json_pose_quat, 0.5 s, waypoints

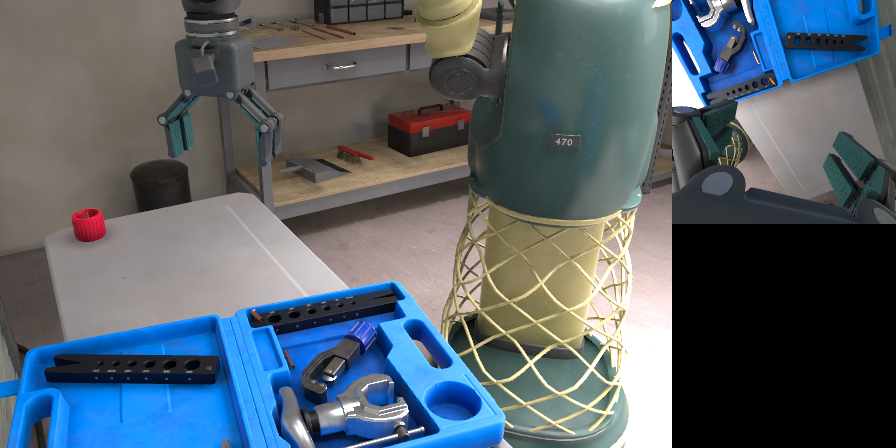R 766 -439 245, 0 0 -100, 1 -100 0, 112. Camera 1447 -67 518, -85 -28 -44, -30 95 -2
{"arm": {"position": [0.766, -0.439, 0.245], "rotation": [0.000, -1.000, -0.006, 0.000], "gripper": 0.112}}

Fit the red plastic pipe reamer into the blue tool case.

{"arm": {"position": [0.699, -0.612, 0.184], "rotation": [0.003, -0.997, -0.081, -0.001]}}
